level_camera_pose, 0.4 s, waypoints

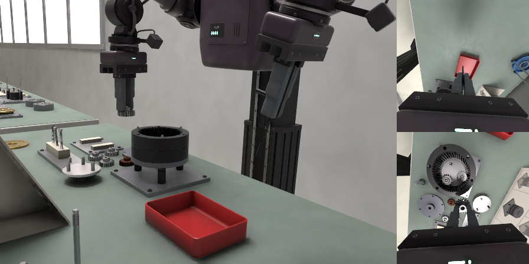R -165 123 802, 0 100 0, -46 0 -89, 17. L 107 70 482, -19 97 17, -66 0 -75, 5. Base. Camera 293, 1 22 98, 100 -4 0
R459531451500600500454500411017 L527518371481597517434500425005 B500500500

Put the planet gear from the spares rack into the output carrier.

R485532444500600500465500406000 L527518371481597517434500425000
